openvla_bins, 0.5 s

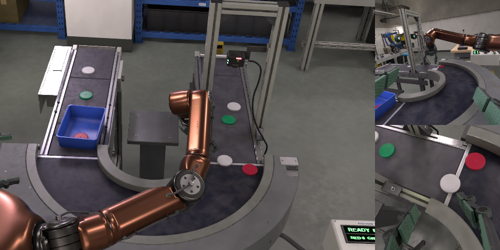R 69 61 1943, 34 51 79, 61 52 -60, 80. L -513 97 1561, 92 -12 38, 30 85 -44, 138. Camera 2205, 7 -78 -62

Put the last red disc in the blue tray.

215 153 127 129 155 147 147 128 128 128 128 128 128 255
